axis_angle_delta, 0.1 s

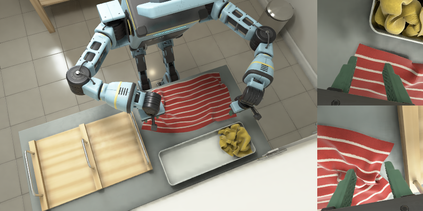R 503 -218 90, 0 0 -100, 0 -100 0, 48. L 608 199 67, 0 0 -100, 1 -100 0, 43. Base. Camera 829 -350 1205, -32 16 -94, 35 94 4

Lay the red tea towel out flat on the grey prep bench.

right position: 0.0 0.0 0.0
left position: 0.3 -0.3 0.0; rotation: -0.02 -0.26 -0.96 0.4
base: 0.0 0.0 0.0
